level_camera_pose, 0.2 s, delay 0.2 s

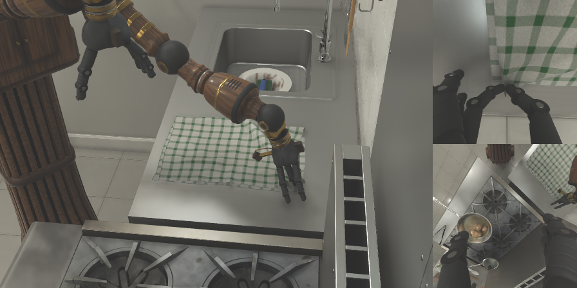R -236 642 984, 0 100 0, 80 0 60, 126, tips 0 -75 145, 23 74 147, 0 74 147, -23 74 147. L 187 1177 1234, 35 94 -6, 20 -1 98, 0, tips 0 10 146, 23 -77 145, 0 -7 148, -23 -77 145. Camera 1225, -3 64 77, 100 4 0
R441661496500600500580500560126t500500500i500500500m500500500r500500500 L547794559535594494520499598000t500500500i500500500m500500500r500500500

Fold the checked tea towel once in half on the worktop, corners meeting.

L547796558535594494520499598000t500480490m500529483
